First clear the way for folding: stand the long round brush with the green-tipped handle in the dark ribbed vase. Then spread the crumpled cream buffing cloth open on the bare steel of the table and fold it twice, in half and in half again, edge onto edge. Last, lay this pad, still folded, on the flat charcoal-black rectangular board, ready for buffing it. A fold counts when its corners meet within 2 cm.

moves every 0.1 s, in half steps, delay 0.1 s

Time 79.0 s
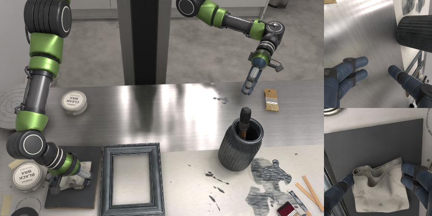C553 R441720344499600500400499503073t500456645i512545647m488545647e431626422 L589705430467572439466431436031t500525646i512476647m488476647e538673518

R500496506500498500500e501510510
R499496508500496502500e503526516
Re501514508
R500496506500496500500e500494500
Re498484494
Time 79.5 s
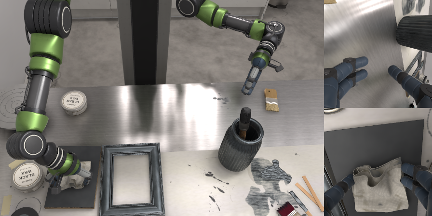C553 R441720344498600500400498500071t500456645i512545647m488545647e431625422 L589705430467572439466431436031t500525646i512476647m488476647e538673518

hold
hold
hold
R500496506500504500500e503528518
R499494508500506500500t500499500e504552534
R501496512t500491500i500508500m500508500e504552532
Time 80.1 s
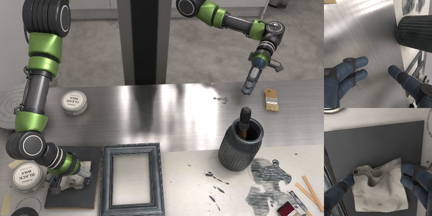C553 R441720344499600500400499501071t500456645i512545647m488545647e431628423 L589705430467572439466431436031t500525646i512476647m488476647e538673518

Rt500481500i500516500m500517500e503526520
Ri500516500
R500498504
hold
hold
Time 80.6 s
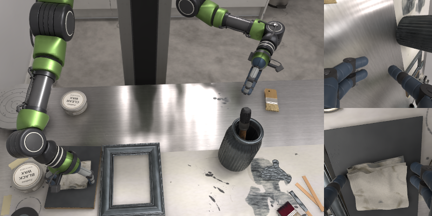C553 R441719345499600500400499502106t500438645i512561647m488561647e431631425 L589705430467572439466431436031t500525646i512476647m488476647e538673518

R500492506
R500486506498500500500
R499478512494500500500
R499468516488500499500
R498462524478500499500
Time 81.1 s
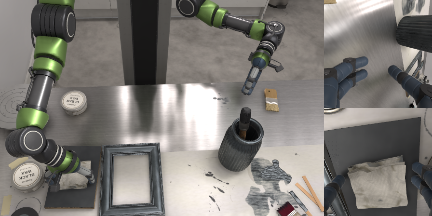C553 R441717345499600498400499502107t500437645i512562647m488561647e431640431 L589705430467572439466431436031t500525646i512476647m488476647e538673518

R498458530472500498500
R498464530472500498500
R498470524478500499500
R499482512486500499500
R500492506
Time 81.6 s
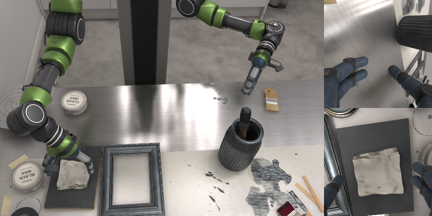C553 R441710350500598481400500502107t500437645i512562647m488561647e432655448 L589705430467572439466431436031t500525646i512476647m488476647e538673518

hold
hold
hold
R499490508
R499482516
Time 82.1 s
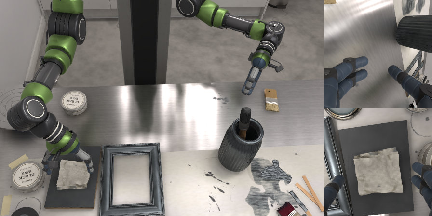C553 R441709350500598479400501502107t500437645i512562647m488561647e432655448 L589705430467572439466431436031t500525646i512476647m488476647e538673518

R496466528
R495454540
R494444558
R495440572
R495444578
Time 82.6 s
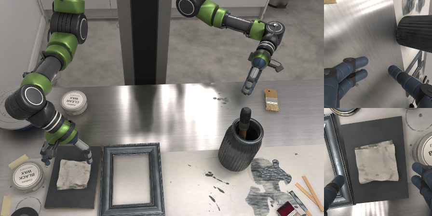C553 R440702356500598479400501502107t500437645i512562647m488561647e432659454 L589705430467572439466431436031t500525646i512476647m488476647e538673518

R495450574
R494462560
R495474544
R496486524
R499494512
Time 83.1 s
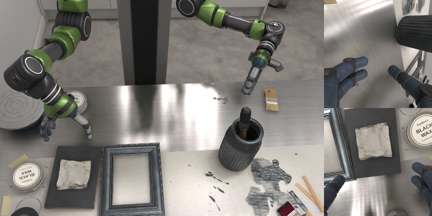C553 R439692371500598479400501502107t500437645i512562647m488561647e432665464 L589705430467572439466431436031t500525646i512476647m488476647e538673518

hold
hold
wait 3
R500498500
hold
hold
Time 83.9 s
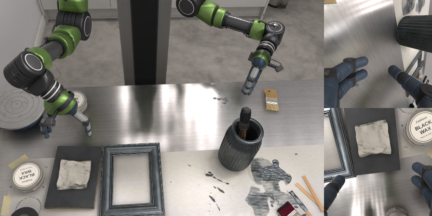C553 R439692371500598479400501502107t500437645i512562647m488561647e432665464 L589705430467572439466431436031t500525646i512476647m488476647e538673518

hold
R500500502
hold
hold
hold
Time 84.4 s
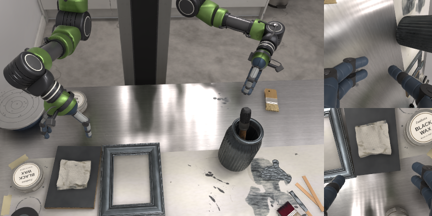C553 R439692371500598479400501502107t500437645i512562647m488561647e432665464 L589705430467572439466431436031t500525646i512476647m488476647e538673518

R500498502
hold
hold
hold
hold
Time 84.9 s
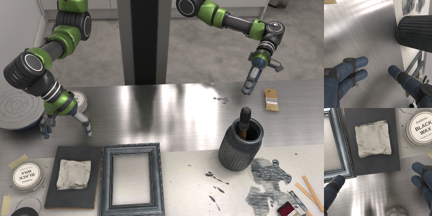C553 R439692371500598479400501502107t500437645i512562647m488561647e432665464 L589705430467572439466431436031t500525646i512476647m488476647e538673518

done
